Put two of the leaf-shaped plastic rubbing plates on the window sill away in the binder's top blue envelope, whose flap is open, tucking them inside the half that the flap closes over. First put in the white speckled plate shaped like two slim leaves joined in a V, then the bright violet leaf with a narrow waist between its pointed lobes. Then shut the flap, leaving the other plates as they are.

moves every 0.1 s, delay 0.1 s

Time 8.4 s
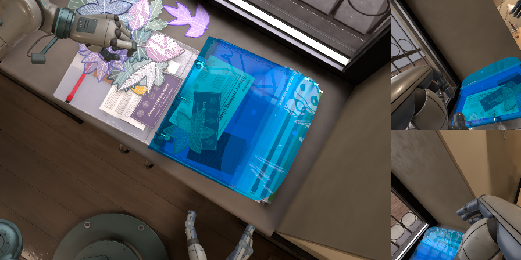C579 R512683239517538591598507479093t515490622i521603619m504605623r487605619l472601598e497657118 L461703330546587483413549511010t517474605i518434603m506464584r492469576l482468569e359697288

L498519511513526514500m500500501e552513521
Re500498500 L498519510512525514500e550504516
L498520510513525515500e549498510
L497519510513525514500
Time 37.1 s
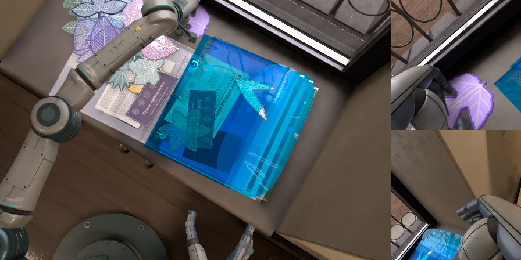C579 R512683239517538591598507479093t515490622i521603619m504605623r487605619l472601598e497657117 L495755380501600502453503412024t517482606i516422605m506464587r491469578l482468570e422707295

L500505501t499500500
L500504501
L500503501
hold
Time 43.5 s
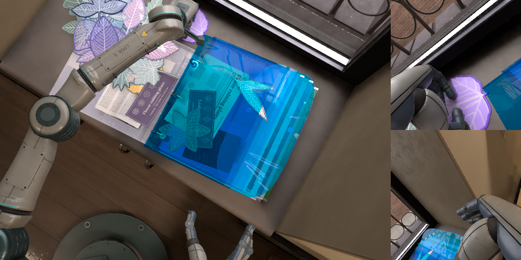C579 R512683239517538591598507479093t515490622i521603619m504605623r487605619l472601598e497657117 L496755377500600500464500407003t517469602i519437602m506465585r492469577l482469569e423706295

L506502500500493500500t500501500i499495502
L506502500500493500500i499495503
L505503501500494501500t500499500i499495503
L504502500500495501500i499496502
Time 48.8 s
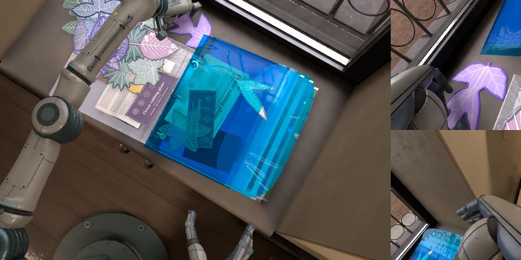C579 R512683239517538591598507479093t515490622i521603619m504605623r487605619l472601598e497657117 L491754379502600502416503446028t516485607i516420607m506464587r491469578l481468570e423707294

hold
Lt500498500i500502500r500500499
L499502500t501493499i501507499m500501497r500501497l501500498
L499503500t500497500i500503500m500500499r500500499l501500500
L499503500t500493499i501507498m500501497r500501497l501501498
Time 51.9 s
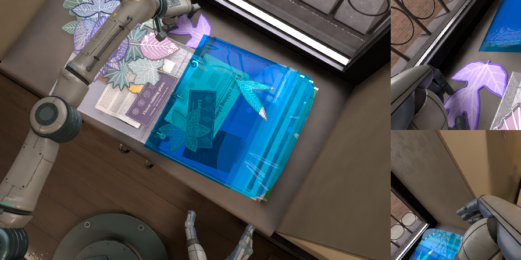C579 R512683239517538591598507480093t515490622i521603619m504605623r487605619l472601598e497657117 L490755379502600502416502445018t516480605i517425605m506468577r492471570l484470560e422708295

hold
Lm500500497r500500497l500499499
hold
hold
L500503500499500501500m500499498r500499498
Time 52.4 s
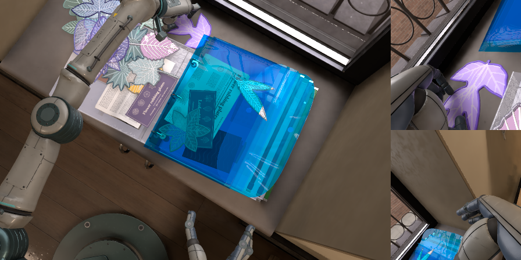C579 R512683239517538591598507479093t515490622i521603619m504605623r487605619l472601598e497657117 L490755379502600502416502446018t516480605i517425605m507469572r492472566l483470557e423708294

L500504500499500502500
hold
Lr499500497
L499504500
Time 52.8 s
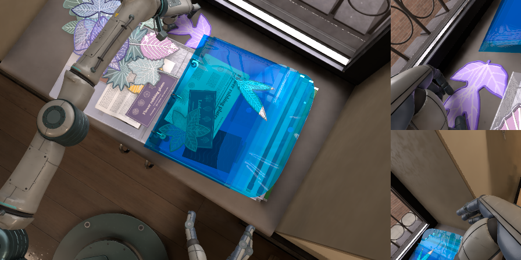C579 R512683239517538591598507479093t515490622i521603619m504605623r487605619l472601598e497657117 L490755379501600501416501445018t516480606i517425605m507468570r492471565l483469557e427707293

hold
hold
hold
L500503501499497501500
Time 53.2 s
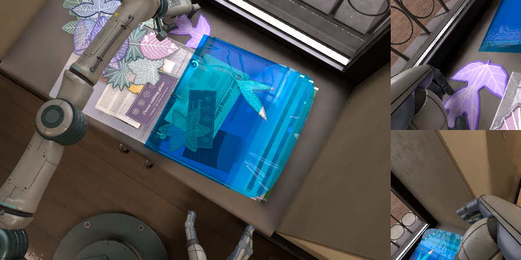C579 R512683239517538591598507479093t515490622i521603619m504605623r487605619l472601598e497657117 L490755379501600501416501445018t516480606i517425605m507468570r492472564l483469556e426707293

L500502501499494501500
L500501501500493500500
L499499501500493500500
L499497500500495500500
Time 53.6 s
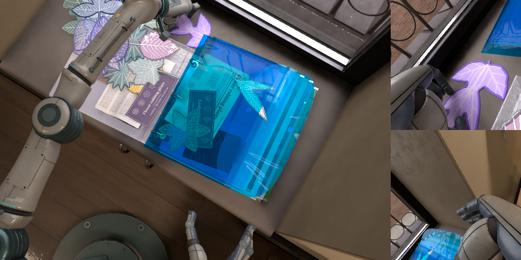C579 R512683239517538591598507480093t515490622i521603619m504605623r487605619l472601598e497657117 L491755379500600501420501440018t516480606i517426605m507468570r492472564l483469556e422707295

L500495500
L501496500
hold
hold
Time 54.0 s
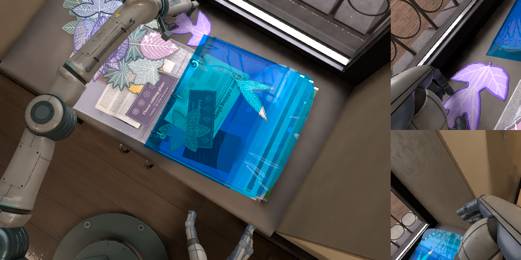C579 R512683239517538591598507479093t515490622i521603619m504605623r487605619l472601598e497657117 L490753379500600501423501436018t516480606i517426605m507468570r492472564l483469556e420707296

hold
L498497501
L496493502
L495492502
L495493502t501494498i501505499
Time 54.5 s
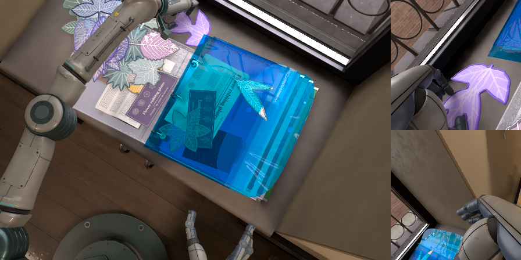C579 R512683239517538591598507479093t515490622i521603619m504605623r487605619l472601598e497657117 L490752380500600501423501436014t516477605i517429605m507468570r492472564l483469556e420706296

L497495501t501496498i500503499
Lt501499500i500503502m500496517r499497514l499498514
L500500500t500499500i500503501
Lt500498501i500503501
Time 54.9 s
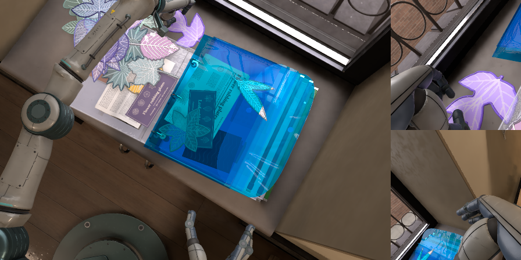C579 R512683239517538591598507480093t515490622i521603619m504605623r487605619l472601598e497657117 L488750380500600501423501436005t517471603i518434604m507467573r492471567l483469559e418705296

Lt500496500i501505499
Lt501496500
Lt501496500i501505499
Lt500497500i500504499
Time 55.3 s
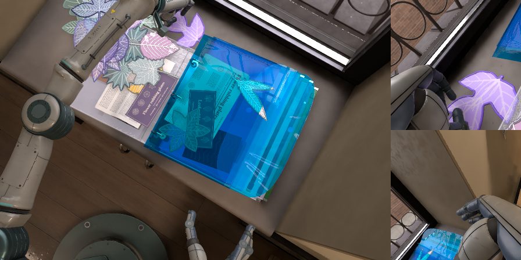C579 R512683239517538591598507479093t515490622i521603619m504605623r487605619l472601598e497657117 L488750380500600501423501436001t517468604i519439604m507464586r491468579l482468570e419705296

Lt500497500i501504499
Lt500497500i501504499
Lt500497500i501504499
Lt500496500
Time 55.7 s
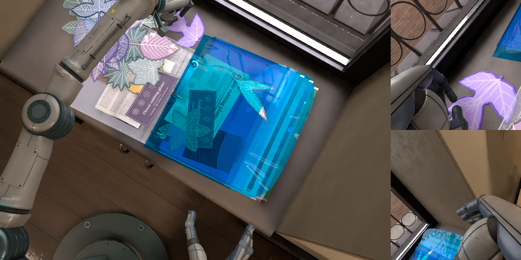C579 R512683239517538591598507479093t515490622i521603619m504605623r487605619l472601598e497657117 L488750380500600501423501436000t518464604i520444603m507464586r491468579l482468570e419705296

L500502499500501500500t500507500i498487503
L500507497501504499500t500510500
L500510496502506498500t500510500i498488502
L500509497501506498500
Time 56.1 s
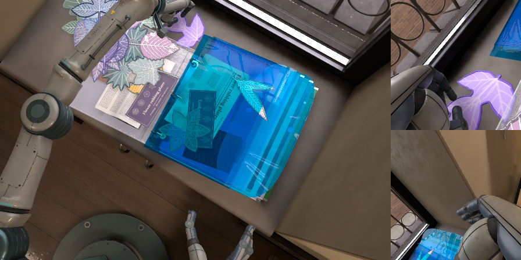C579 R512683239517538591598507479093t515490622i521603619m504605623r487605619l472601598e497657117 L488751380501600501421501439002t518468604i519436605m507464586r491468579l482468570e417706296

L500507497501504498500
L501503498
L500501500500501500500
hold
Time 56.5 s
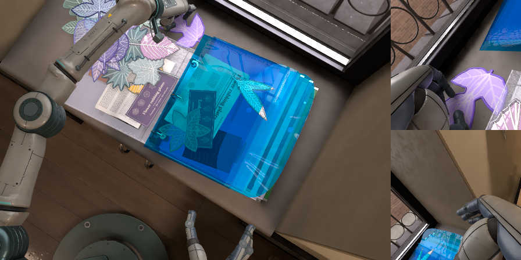C579 R512683239517538591598507480093t515490622i521603619m504605623r487605619l472601598e497657117 L489754379504600503418505443009t518472604i518432605m507464586r491468579l482468570e413707297

hold
hold
Li499500500
L500501500
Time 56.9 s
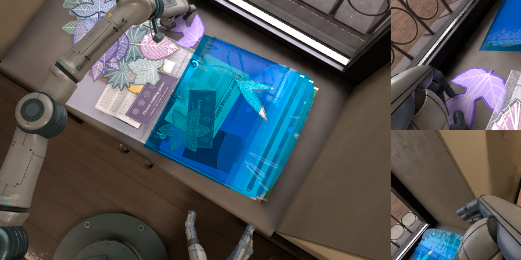C579 R512683239517538591598507479093t515490622i521603619m504605623r487605619l472601598e497657117 L489754379503600503417504444009t518472604i518432605m507464586r491468579l482468570e414707297

L500502500
L500503500
L500504500
hold
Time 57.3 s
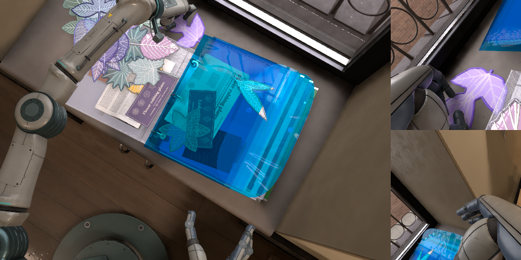C579 R512683239517538591598507479093t515490622i521603619m504605623r487605619l472601598e497657117 L489754379503600503417504444009t518472604i518432605m507464586r491468579l482468570e414708297

L500504500500498500500
L501503500500495500500
L503503500500491500500t500501501i499500501
L504503499500487500500
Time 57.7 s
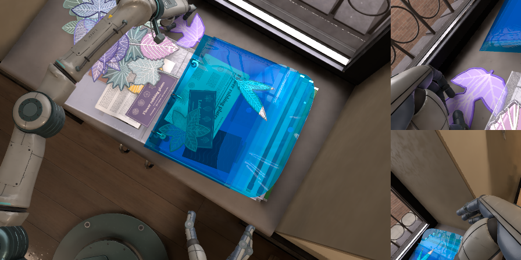C579 R512683239517538591598507480093t515490622i521603619m504605623r487605619l472601598e497657117 L489754378504600503419505441009t517472603i518432605m507464586r491468579l482468570e412707297

L505502499500484501500
L506502498500483501500t501501501
L507502498500482500500i499498501
L507502498500482500500
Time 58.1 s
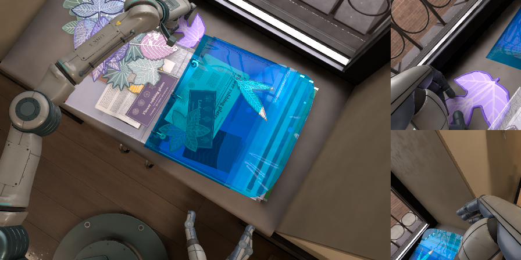C579 R512683239517538591598507479093t515490622i521603619m504605623r487605619l472601598e497657117 L491754378503600503434504425009t517473604i518433605m507464586r491468579l482468570e411706298

L506502498500484500500i499498501
L505502499500487500500
L503502499500491500500t501500501
L502502500
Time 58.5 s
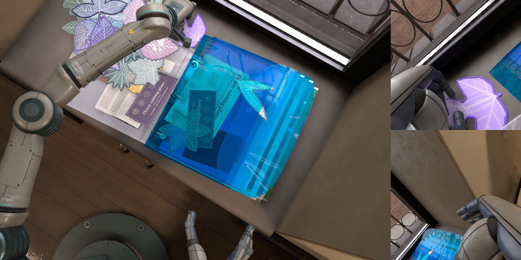C579 R512683239517538591598507479093t515490622i521603619m504605623r487605619l472601598e497657117 L493754377502600504453504412010t517473604i517432606m507464586r491468579l482468570e414704297

Li500501499
Lt501501501
hold
L501502500
L502502499500498500500t501500500
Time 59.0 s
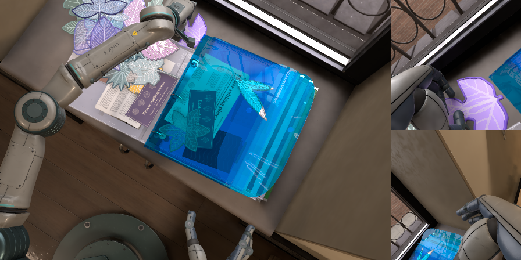C579 R512683239517538591598507479093t515490622i521603619m504605623r487605619l472601598e497657117 L493754377502600504457504410010t517473604i517431606m507464586r491468579l482468570e415704297

L504503498500496500500
L506503498500496500500
L507502498500495500500i500501500
L507502499501495500500
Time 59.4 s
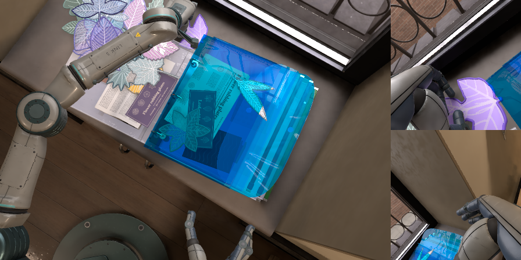C579 R512683239517538591598507479093t515490622i521603619m504605623r487605619l472601598e497657117 L495754376502600504460504408009t517472603i517432605m507464586r491468579l482468570e417703296

L507503498501495500500
L506503498500495500500t502501502
L506502499500495500500
L505503499500496500500
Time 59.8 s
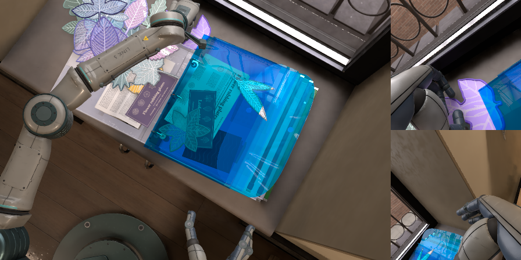C579 R512683239517538591598507479093t515490622i521603619m504605623r487605619l472601598e497657117 L497754376502600504468504406009t517472603i517432605m507464586r491468579l482468570e420703295

L503503499t501502502
hold
hold
hold
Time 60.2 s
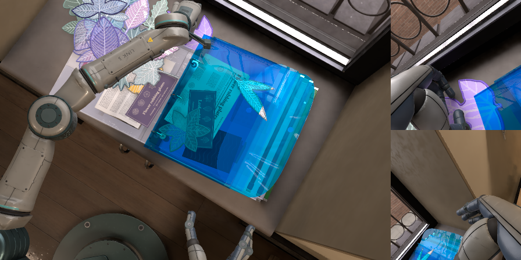C579 R512683239517538591598507479093t515490622i521603619m504605623r487605619l472601598e497657117 L498754375502600504471504404009t518472604i517432605m507464586r491468579l482468570e422703295

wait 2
L501503500t500502502
hold
Lt500503502
L500501501t499515505i499489500
L500497501t498517505
L499496501500504501500t498516503
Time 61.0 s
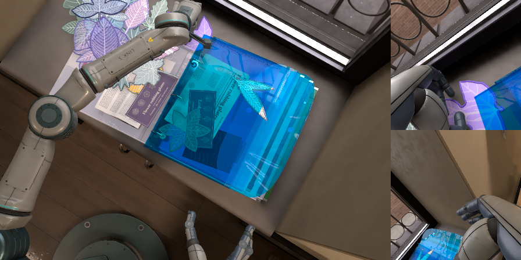C579 R512683239517538591598507479093t515490622i521603619m504605623r487605619l472601598e497657117 L498754375502600504471504404012t518474605i517430606m507464586r491468579l482468570e422703295

L497497502500510501500t499510501
L494498504499518500500t499505500
L491499506498525501500t500501499
L490499507499527501500t500494499
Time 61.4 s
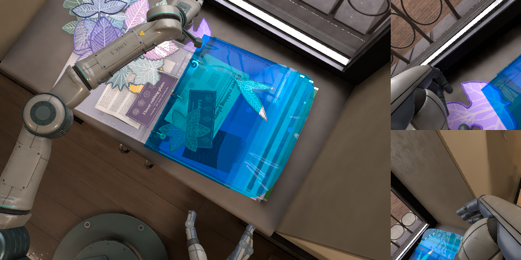C579 R512683239516538591598507480093t515490622i521603619m504605623r487605619l472601598e497657117 L497753376501600503452503412033t516490608i516421605m507464586r491468579l482468570e419703296

L491500506499527501500t501493498
L492501505499522501500
L494502503499516500500t500497499
L497501501499510500500
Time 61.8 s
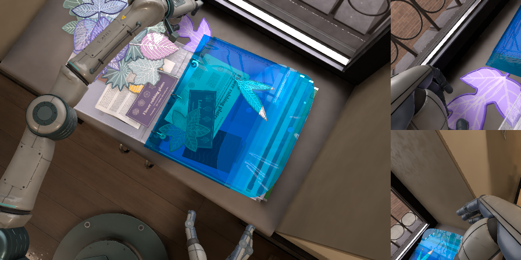C579 R512683239517538591598507479093t515490622i521603619m504605623r487605619l472601598e497657117 L493753379500600501426501432026t516484607i516421605m507464586r491468579l482468570e421705295

hold
L500501500
hold
hold
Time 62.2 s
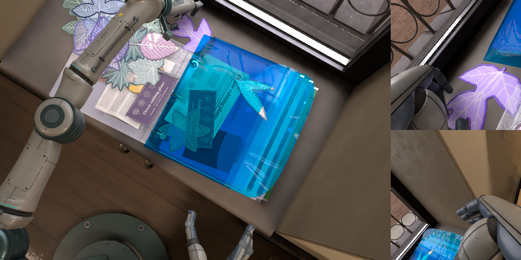C579 R512683239517538591598507479093t515490622i521603619m504605623r487605619l472601598e497657117 L492753379500600500421500439025t516483606i516421605m507464586r491468579l482468570e425706294

L499500500
L497501499
L496503498
L497504498
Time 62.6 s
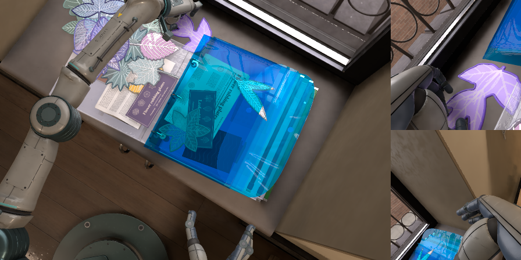C579 R512683239517538591598507480093t515490622i521603619m504605623r487605619l472601598e497657117 L491753379500600501421500439025t516483606i516421605m507464586r491468579l482468570e423706294

L498504498
L499504499
L500505500
L500505501
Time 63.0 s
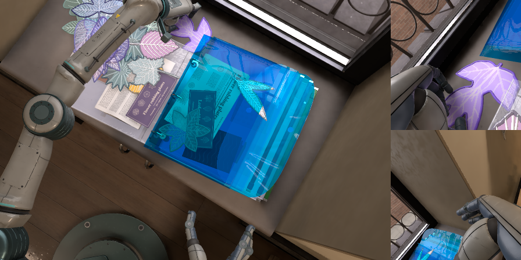C579 R512683239517538591598507479093t515490622i521603619m504605623r487605619l472601598e497657117 L491754378500600500421500439024t516481606i516421605m507464586r491468579l482468570e419706296

L500505501t501502501
Lt501503501
L500504501
hold
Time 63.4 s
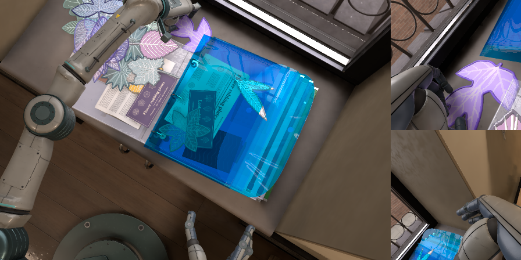C579 R512683239517538591598507479093t515490622i521603619m504605623r487605619l472601598e497657117 L491754378500600500421500439023t516481606i516421605m507464586r491468579l482468570e419706296

Lt501504501
L500503500
hold
hold
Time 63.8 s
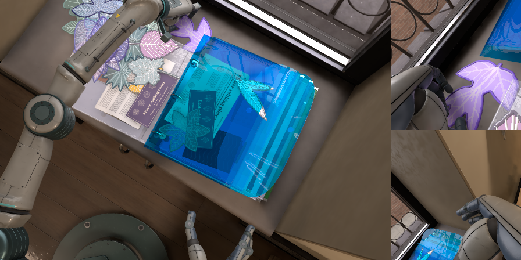C579 R512683239517538591598507480093t515490622i521603619m504605623r487605619l472601598e497657117 L491754378500600500421500439024t516482606i516421605m507464586r491468579l482468570e419706296

Lt502504501
L500503501
hold
L500502501t501504500
L500499500
L501498500500504500500
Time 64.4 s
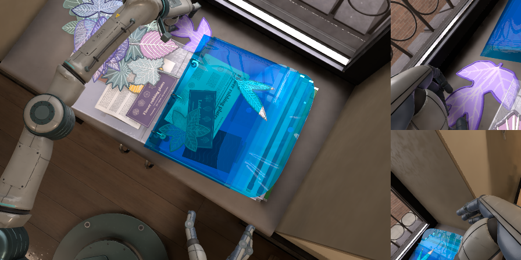C579 R512683239517538591598507479093t515490622i521603619m504605623r487605619l472601598e497657117 L491754378500600500421500439025t517483607i516421605m507464586r491468579l482468570e419706296

L502498501500509500500
L502500500500509499500t500499499
L502502499t499498499
L500501500500501500500t499498499e509500496
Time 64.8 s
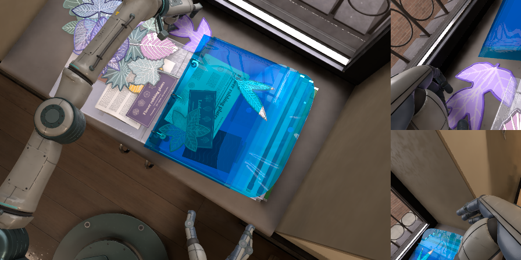C579 R512683239517538591598507479093t515490622i521603619m504605623r487605619l472601598e497657117 L491753378500600500415500447027t517485607i516421605m507464586r491468579l482468570e426706293

Le508500497
Lt499499500
hold
hold
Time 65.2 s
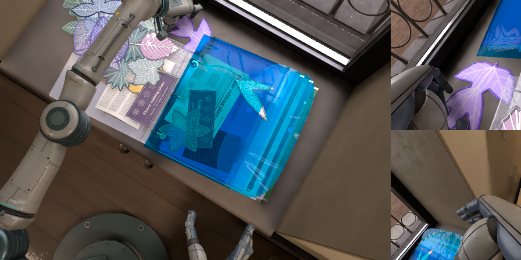C579 R512683239517538591598507479093t515490622i521603619m504605623r487605619l472601598e497658117 L491754378500600500415500448025t516483606i516421605m507464586r491468579l482468570e428706292

hold
hold
L500501501
L500503501
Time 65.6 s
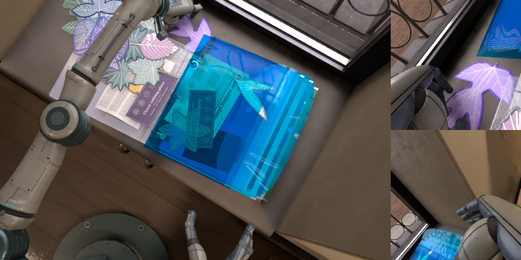C579 R512683239517538591598507479093t515490622i521603619m504605623r487605619l472601598e497658117 L491754378500600500415500448025t516482607i516421605m507464586r491468579l482468570e428706292

L500505500
L500504500
Lt501500500
L500502500
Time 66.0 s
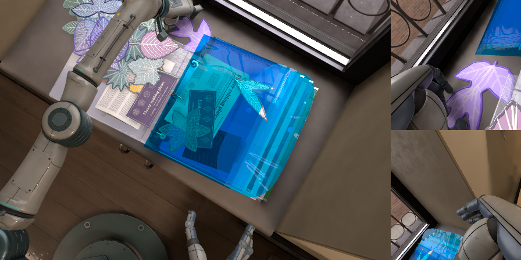C579 R512683239517538591598507479093t515490622i521603619m504605623r487605619l472601598e497658117 L491755378500600500415500448025t516482607i516421605m507464586r491468579l482468570e429706292

hold
L500502501
L500503501
hold
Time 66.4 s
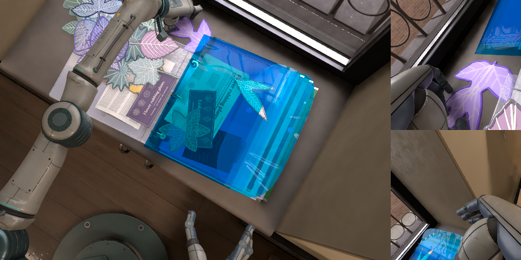C579 R512683239517538591598507479093t515490622i521603619m504605623r487605619l472601598e497658117 L491755378500600500415500448025t516482606i516421605m507464586r491468579l482468570e429707292

hold
Lt501501500
hold
Lt501502501
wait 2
L500502501
L499501502
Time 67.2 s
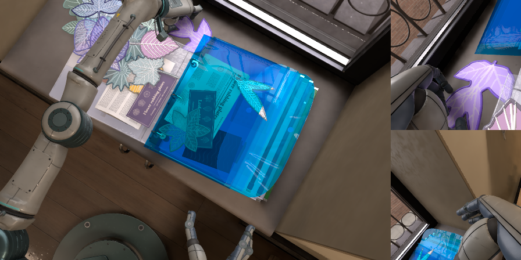C579 R512683239517538591598507479093t515490622i521603619m504605623r487605619l472601598e497658117 L491755378500600500415500448024t516482606i516421605m507464586r491468579l482468570e429707292

L497500503
L495501503t500502500
L495502503
Lt499502500
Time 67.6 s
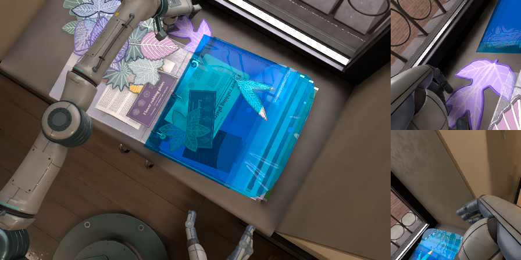C579 R512683239517538591598507479093t515490622i521603619m504605623r487605619l472601598e497658117 L490755378500600500415500448025t517482607i516421605m507464586r491468579l482468570e429706292

hold
L500502501
Lt499502500
Le503500498
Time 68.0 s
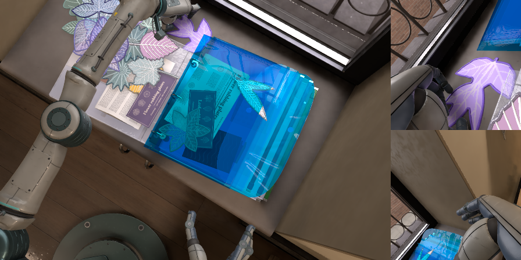C579 R512683239517538591598507479093t515490622i521603619m504605623r487605619l472601598e497658117 L490755379500600500415500448025t517483607i516421605m507464586r491468579l482468570e429706292

hold
L500501501
L500498501
L500495501
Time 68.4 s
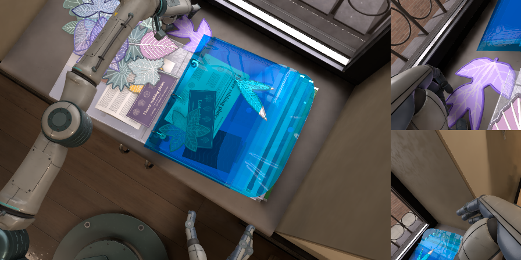C579 R512683239517538591598507479093t515490622i521603619m504605623r487605619l472601598e497658117 L490755379500600500415500448026t516483607i516421605m507464586r491468579l482468570e429706292

L503495500t499500500e496498502
L505497498t500500499e497499502
Lt500499500
hold
